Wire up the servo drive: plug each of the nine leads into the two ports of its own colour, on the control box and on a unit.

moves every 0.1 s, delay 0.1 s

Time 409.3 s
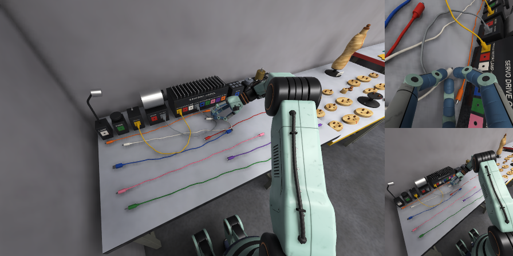C548 R530640396419557489460460583011t500488647i515508647m490506646e562561330

R495503501501498502500
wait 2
R500500500
hold
Rt500494500i505503500m495503501
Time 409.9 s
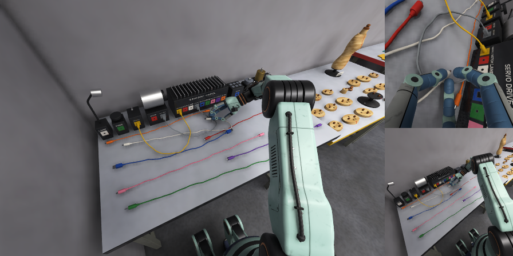C548 R528641397417555487459458581011t500488647i515508647m490506646e562564331

hold
hold
Rm498501500
hold
hold
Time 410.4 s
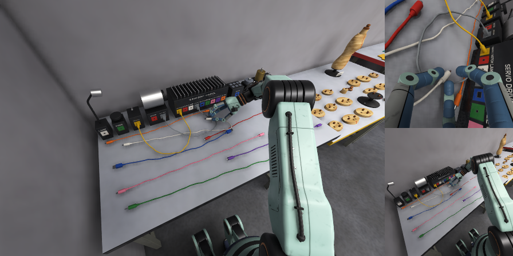C548 R528641397417555487459458581022t500482647i519511647m485509647e562564331

hold
hold
hold
hold
Rt500504500m503498500
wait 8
R500500501
R501500501499501498500
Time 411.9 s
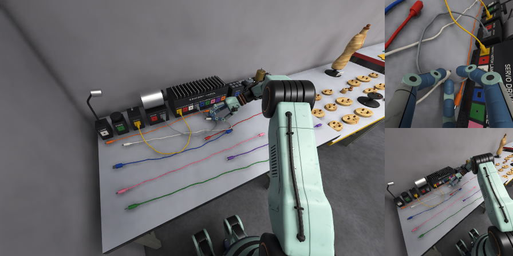C548 R528641397417555487459458581017t500486647i519511647m488507647e562564331

R501501502498502496500
R501501503498504495500
R502502504498505493500
R502503504497506492500
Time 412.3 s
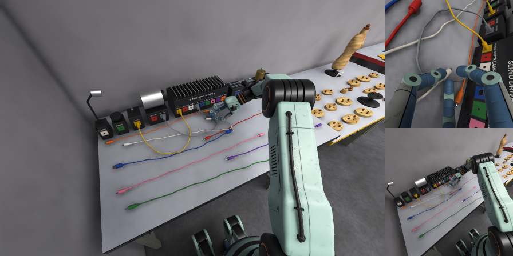C548 R528641398420559488460462583017t500486647i520511647m488507647e561563331

R501504503496506492500
R500504502497505492500
R499505502498503493500
R498506501498501496500
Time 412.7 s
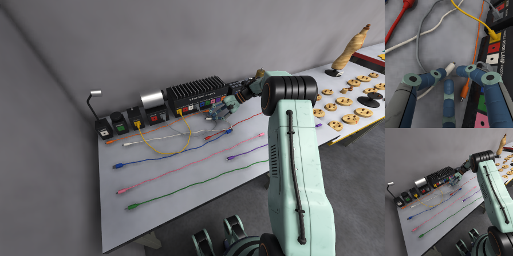C548 R529643399427567492463471588017t500486647i520511647m488507647e559560329

R498505500499500498500
R498504500
R498503500
hold
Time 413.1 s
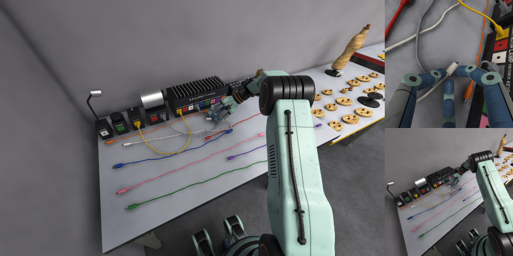C548 R528645400429570491463474589017t500486647i520511647m488507647e558560330

hold
Rm498500500
Rm497500500
hold
Rm496501501
R499500500m496501502
R497500500
R497501500m496501503
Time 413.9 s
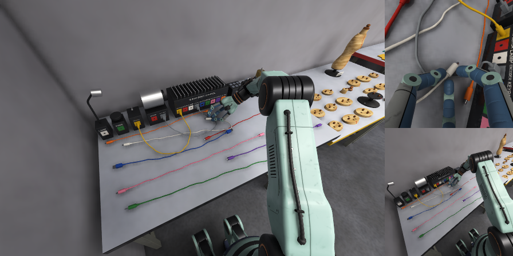C548 R528646400429570492463473589017t500486647i520511647m488507646e558560330

R497502500
Rm497500503
Rm496500502
R499501499
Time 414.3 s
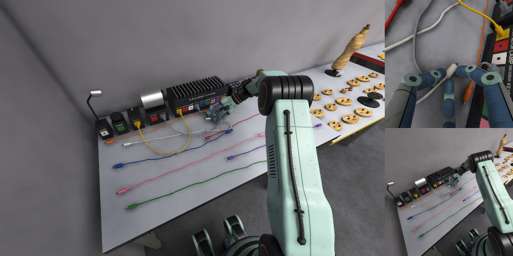C548 R527646400429570492463473589017t500486647i520511647m489507647e557560330

Rm494500501
Rm494499500
Rt500504500m499497500
Rm502495499
